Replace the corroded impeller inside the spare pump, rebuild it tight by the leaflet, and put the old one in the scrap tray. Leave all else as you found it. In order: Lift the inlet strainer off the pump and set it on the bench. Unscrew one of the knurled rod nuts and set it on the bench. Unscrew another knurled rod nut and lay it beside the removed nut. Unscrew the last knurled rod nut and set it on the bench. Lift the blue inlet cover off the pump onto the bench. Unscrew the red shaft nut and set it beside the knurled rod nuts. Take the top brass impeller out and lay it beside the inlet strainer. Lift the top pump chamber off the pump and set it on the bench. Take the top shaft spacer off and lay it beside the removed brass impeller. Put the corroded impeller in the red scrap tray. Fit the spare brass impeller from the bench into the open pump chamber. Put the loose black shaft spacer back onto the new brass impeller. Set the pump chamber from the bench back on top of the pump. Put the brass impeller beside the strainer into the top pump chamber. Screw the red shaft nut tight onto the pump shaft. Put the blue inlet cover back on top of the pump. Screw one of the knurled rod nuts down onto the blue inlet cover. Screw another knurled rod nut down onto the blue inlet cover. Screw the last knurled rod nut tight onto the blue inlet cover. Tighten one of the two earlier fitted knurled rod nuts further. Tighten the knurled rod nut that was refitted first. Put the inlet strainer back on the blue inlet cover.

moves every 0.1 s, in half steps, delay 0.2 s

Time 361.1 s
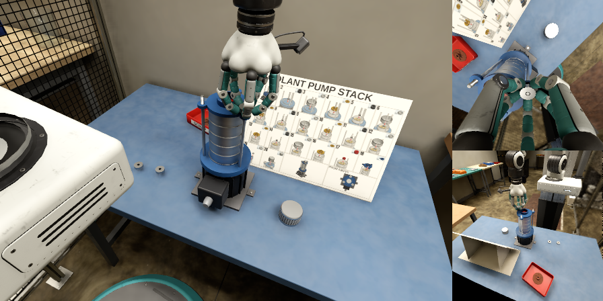C543 R512569360500600500439500421026t500479646i520494647m512517646r488517646l480494647e457435312

R500496497500482500500m499500500l497499501
R498494499500464500500r501499500l497499501
R498494499500442500500m499499500l498499501
R500496497500422500500
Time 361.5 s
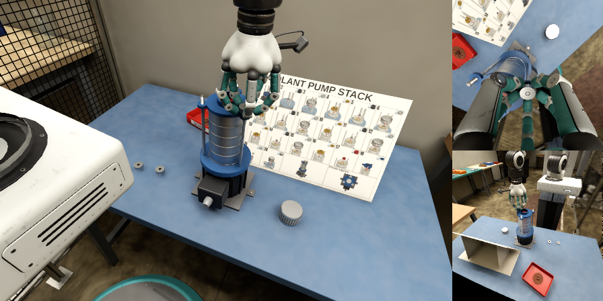C543 R512569360500600500444500417031t500477646i522493646m514519645r486519646l478493645e457435312

R500498497500406500500i501499500m501500501r500501501
R501498498501398498500t500499501m501501501r499501501
R501496498501394498500
R500498497500394500500i501500500
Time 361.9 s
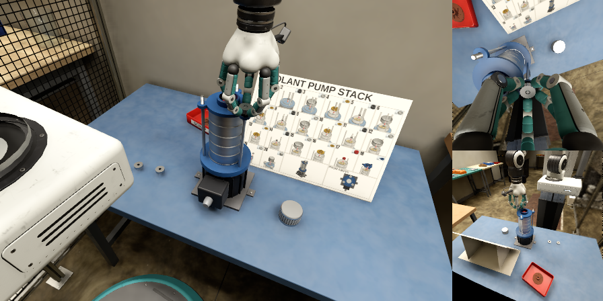C543 R512568360500600500496500400029t500477646i522493647m513518646r487518646l477492646e457434312

R498498499500394500500m501501500
R498498499500394500500
R500498497500394500500
R500500497500396500500
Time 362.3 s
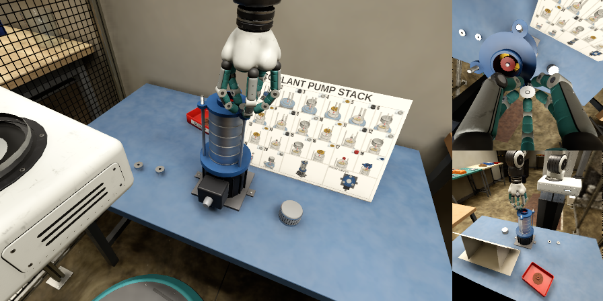C543 R512568360500600500569500427031t500476647i523493647m514519646r486519646l477492646e457434312

R500500497500396500500
R500500497500394500500t500499500
R500498497500394500500
R500498497500394500500
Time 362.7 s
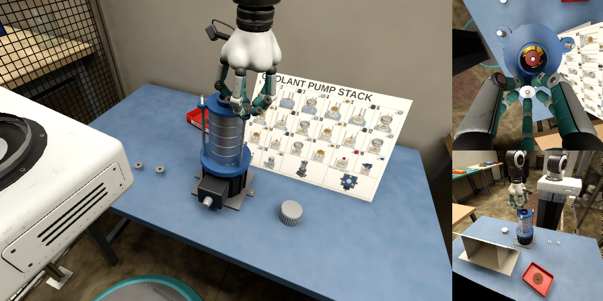C543 R512568360500600500600500498032t500476647i523493647m514520646r486519646l477492646e457434312

R500498500500394500500
R500498500500394500500
R500500497500394500500
R500500497500396500500
